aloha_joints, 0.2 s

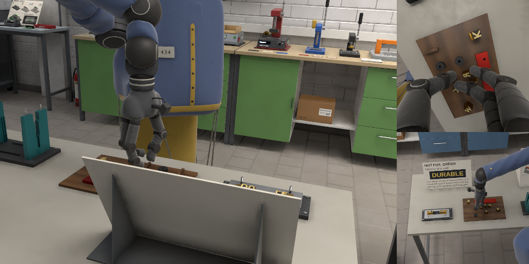R joints 129 34 -133 117 -59 19 -138, 693 -207 952, 2 1 -100, 56 -83 0, 12, tips 0 -25 176, 15 24 179, -15 -7 164. Torso joints 605. Base. Camera 1599 -323 1358, -90 26 -35, 26 97 4
[2.257, 0.600, -2.316, 2.042, -1.035, 0.334, -2.413, 0.08, 0.000, -0.025, 0.176, 0.015, 0.024, 0.179, -0.015, -0.007, 0.164, 0.605, 0.000, 0.000, 0.000]

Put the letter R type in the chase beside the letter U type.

[2.231, 0.657, -2.280, 2.060, -1.093, 0.316, -2.451, 0.07, 0.000, -0.026, 0.176, 0.015, 0.025, 0.179, -0.015, -0.008, 0.164, 0.605, 0.000, 0.000, 0.000]
